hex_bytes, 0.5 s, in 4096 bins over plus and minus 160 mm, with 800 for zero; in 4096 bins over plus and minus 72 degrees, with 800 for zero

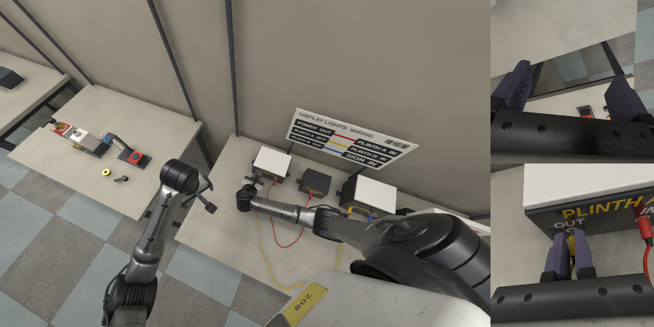R 57 827 321, 34 50 79, 92 0 -39, 11. L -170 605 172, 0 100 0, -80 0 -60, 94. Base. Camera 1698, 0 90 43, 100 0 0

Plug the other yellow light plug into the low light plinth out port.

8848008CF800800800FFF800800800800800800000800800800
